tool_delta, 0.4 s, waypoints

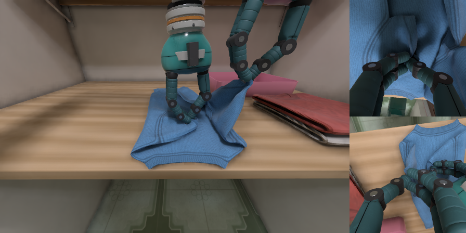R 121 26 206, -12 99 0, -99 -12 7, 0, tips 0 -4 146, 12 7 148, -12 3 146. L 31 119 235, 9 100 0, 98 -9 18, 0, tips 0 5 146, 12 -5 147, -12 -6 148. Base. Head 2 28. Camera 950, 0 47 88, 100 0 0

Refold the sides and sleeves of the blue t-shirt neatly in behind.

R500500500t500508496i500492496m500497499 L500501504508501500500t500487494i500510496m500512494 E500500
